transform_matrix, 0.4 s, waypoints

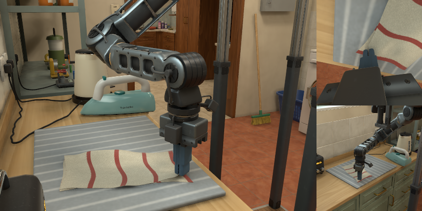R 530 282 35, 0 0 -100, 47 -88 0, 2. Camera 794 807 370, -35 -89 -30, -93 37 0
matrix: 0.882 0.472 -0.002 0.530 0.472 -0.882 -0.005 0.282 -0.004 0.003 -1.000 0.035; gripper: 0.002

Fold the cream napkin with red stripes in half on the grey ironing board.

matrix: 0.882 0.472 -0.001 0.524 0.472 -0.882 0.001 0.300 0.000 -0.001 -1.000 0.052; gripper: 0.000
